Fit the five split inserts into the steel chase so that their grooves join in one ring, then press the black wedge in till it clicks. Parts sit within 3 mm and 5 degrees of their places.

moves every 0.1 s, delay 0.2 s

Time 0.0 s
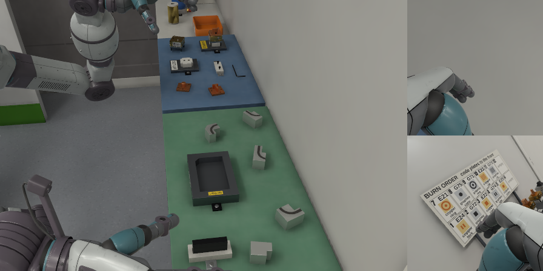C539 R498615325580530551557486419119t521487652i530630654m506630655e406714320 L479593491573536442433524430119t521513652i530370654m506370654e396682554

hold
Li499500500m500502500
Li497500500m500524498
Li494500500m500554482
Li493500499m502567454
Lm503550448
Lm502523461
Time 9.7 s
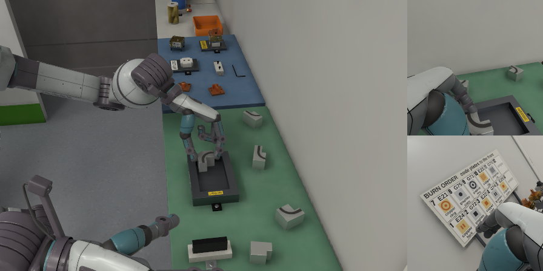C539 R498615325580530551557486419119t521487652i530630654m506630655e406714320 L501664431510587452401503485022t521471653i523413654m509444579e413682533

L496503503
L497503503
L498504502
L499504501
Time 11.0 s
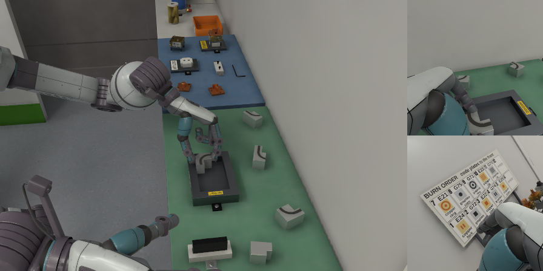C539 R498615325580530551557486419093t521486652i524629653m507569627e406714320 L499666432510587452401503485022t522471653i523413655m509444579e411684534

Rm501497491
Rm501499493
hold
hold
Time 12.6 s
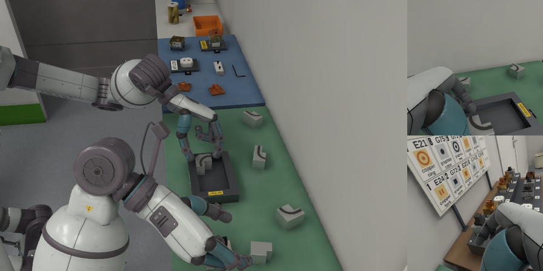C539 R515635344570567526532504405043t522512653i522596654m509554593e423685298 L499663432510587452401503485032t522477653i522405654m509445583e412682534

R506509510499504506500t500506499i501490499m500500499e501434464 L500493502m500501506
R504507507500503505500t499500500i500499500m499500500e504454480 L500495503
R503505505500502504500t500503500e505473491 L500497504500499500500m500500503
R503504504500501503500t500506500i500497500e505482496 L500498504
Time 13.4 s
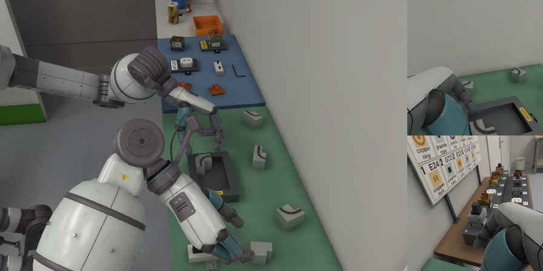C539 R519641350564575518521505402030t522522653i522591654m508554593e426652282 L499660435511587452401503483034t521479653i521405654m508445593e413680535

R503504503500502502500i500501500e505482498 L500498504
R503503504499502502500e505484497 L500497505500499500500
R503504505e505484498 L499498505
R503503504500502502500e506484499 L500497505
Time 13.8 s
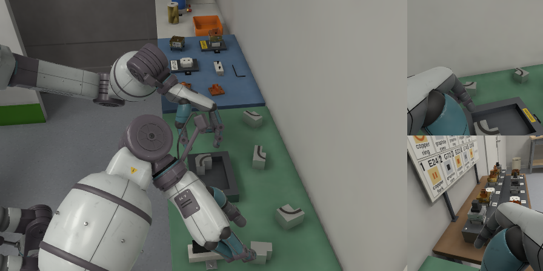C539 R520643351562577515518505402030t521523653i522593654m508554593e428644281 L499658437511588453402503483034t521479653i521405654m508445593e413679536

R503504503500502502500e505484499 L500497504500499500500
R503503504499502502500e507485501 L500498504
R503504505e507485502 L499498504
R503503504500502502500e506484500 L499498505500499500500
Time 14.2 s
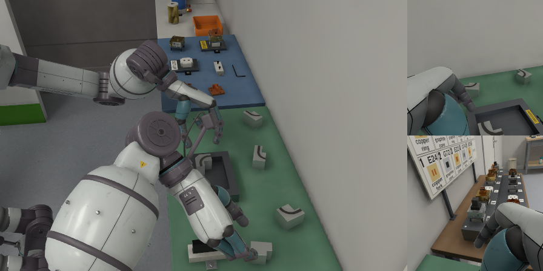C539 R521645353561578513515504401031t521523653i522593654m508554593e431638281 L498657439512588453402503481034t521479653i521405654m508445593e413679537

R502504502500502502500e505484501 L500498505
R503503503500502502500e507485503 L500497505
R503504505500501502500e507485503 L500497505
R503503504499501502500e506486502 L499498505500499500500
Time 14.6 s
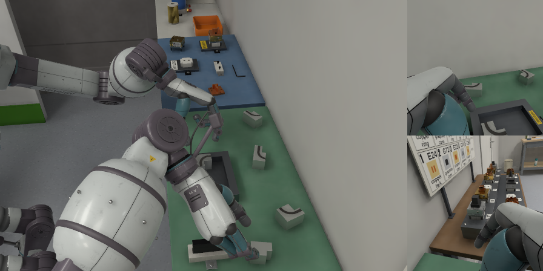C539 R522646355559580510512504401031t521523653i522593654m508554593e434632282 L498656441512588453402503480034t521479653i521405654m508445593e412678538

R503503502499502502500e505486501 L500497504
R503504503500502502500e507487504 L499496505500499500500
R503505505500502501500e508488505 L499497506
R503504505499502501500e507488503 L500497506500499500500
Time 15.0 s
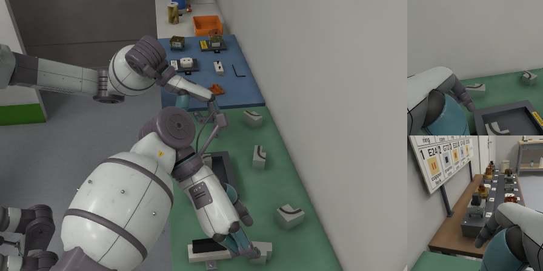C539 R523648356557582508509503400031t521523653i522593654m508554593e437626283 L498655443513588454402503479034t521479653i521405654m508445593e412678540

R503503503499502502500e507487504 L500498506
R503504503500502502500e507487505 L499497506501499500500
R502505504500502502500e507488505 L499497506501499500500
R502504504499502501500e508488506 L499497506500498500500
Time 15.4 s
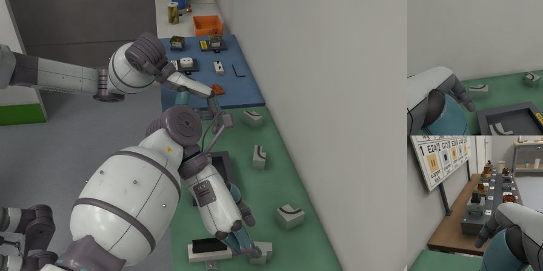C539 R525650357556583505506503400031t521523653i522593654m508554593e440620285 L498654445513588454403503478034t521479653i521405654m508445593e411677541

R503503502499502501500e506486504 L500497507
R503503502499502502500e506487504 L500497507
R503504503499502502500e507491505 L500497506500499500500
R503505504499502502500e508492506 L499497506
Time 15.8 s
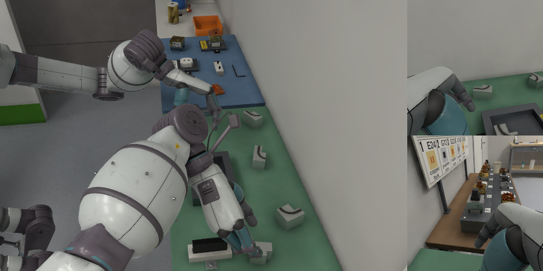C539 R526652358554584503502502400031t521523653i522593654m508554593e442615287 L498653448514588454403503476034t521479653i521405654m508445593e411677543

R503504503499503502500e508491506 L500497506
R503503503e508490506 L500497506501499500500
R503504504500502501500e508491506 L499498506
R503504503500502502500e508494506 L499497506500499501500
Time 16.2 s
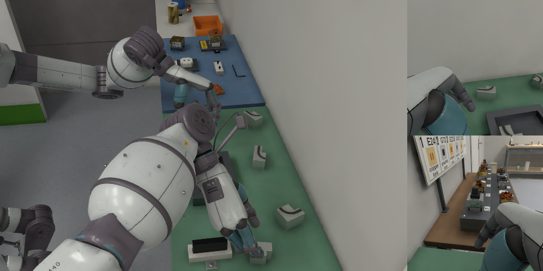C539 R527654360552585500499500400031t521523653i522593654m508554593e445611290 L497651451515588455403503475034t521479653i521405654m508445593e410675544

R503503503499502502500e508494507 L500496506500499501500
R503505504499502502500e508492508 L499497508500498500500e500497501
R505509507498504502500e514486514 L498490524501496500500e494493515
R508512510498506503500e520483521 L496482543501493500500e489488525
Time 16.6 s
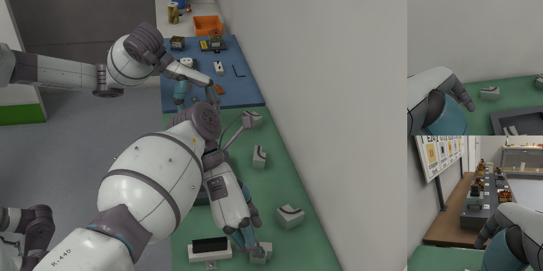C539 R528655361550586498496500400031t521523653i522593654m508554593e449608293 L497650453515588455404503473034t521479653i521405654m508445593e409675545

R507508509498505503500e516486517 L496475555500491500500e486484528
L495478556500491501500e484486527
L495477554501491500500e484485526
L495477553501491500500e484485525
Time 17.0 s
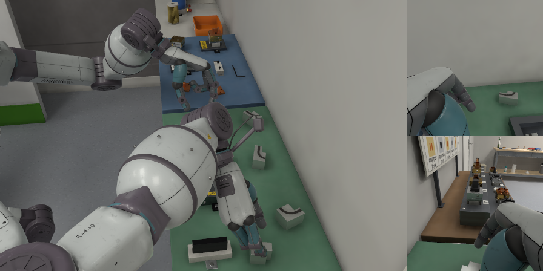C539 R530660364547588492490497401031t521523653i522593654m508554593e454603299 L496643472520588457407503463034t521479653i521405654m508445593e404669556

L495477554501491500500
L496478555501491500500
L496479555500491500500
L495479555500491500500
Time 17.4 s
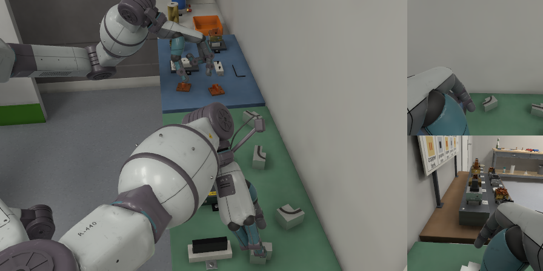C539 R530659364546588493490497401031t521523653i522593654m508554593e454604299 L494633495525589461413503451034t521479653i521405654m508445593e396663566

L495479555500490500500e481484521
L495479555500490500500
L495480555500491500500
L495480555500491499500
